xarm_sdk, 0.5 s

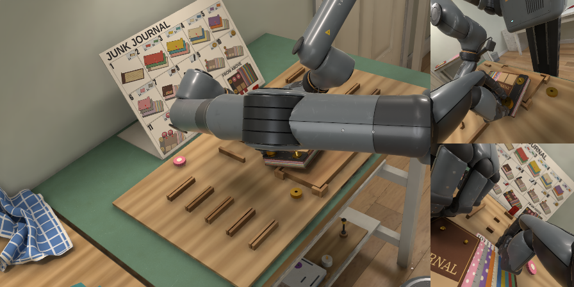R 527 -52 827, 7 -1 -100, 99 -14 7, 0, tips 24 44 81, 24 48 124, 6 43 75, -13 40 67. L 510 88 865, -27 5 -96, 57 81 -12, 7, tips 15 -32 124, 25 -61 126, 6 -51 123, -13 -40 65. Base. Camera 58 866 1581, 49 -63 -61, -84 -52 -14
right.set_servo_cartesian([526.9, -51.5, 827.1, 176.0, 0.3, 82.1])
right.set_gripper_position(0)
right.move_thumb(23.6, 43.7, 80.5)
right.move_index(23.6, 48.5, 124.3)
right.move_middle(5.6, 43.5, 75.1)
right.move_ring(-13.1, 40.0, 66.8)
left.set_servo_cartesian([509.8, 87.9, 864.9, -173.0, -14.5, 143.2])
left.set_gripper_position(65)
left.move_thumb(14.6, -32.4, 123.6)
left.move_index(24.7, -61.1, 126.1)
left.move_middle(5.6, -51.2, 123.2)
left.move_ring(-13.2, -40.5, 65.0)
base.move(0.0, 0.0, 0.0)

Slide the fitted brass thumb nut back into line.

right.set_servo_cartesian([526.9, -51.6, 827.2, 176.0, 0.3, 82.1])
right.move_thumb(23.7, 44.1, 80.3)
right.move_index(23.5, 46.2, 123.7)
right.move_middle(5.6, 43.5, 75.0)
right.move_ring(-12.7, 40.0, 67.6)
left.set_servo_cartesian([509.1, 88.1, 863.6, -173.0, -14.5, 143.2])
left.set_gripper_position(0)
left.move_thumb(18.7, -52.2, 117.2)
left.move_index(23.7, -45.1, 121.1)
left.move_middle(5.6, -45.7, 120.1)
left.move_ring(-13.2, -40.5, 59.2)
